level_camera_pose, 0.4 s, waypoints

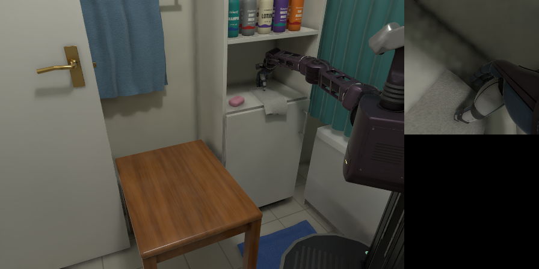R 304 539 1461, 2 100 -7, -22 8 97, 61, tips 13 3 105, 17 76 105, 4 76 105, -10 77 102, -23 77 91. Camera 1299, -1 49 87, 100 2 0
R576635615502600493478508597061t500500500i500500500m500500500r500500500l500500500

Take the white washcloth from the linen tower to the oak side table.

R576637616502600493479508597056t500502500i500498500m500498500r500495500l500497501
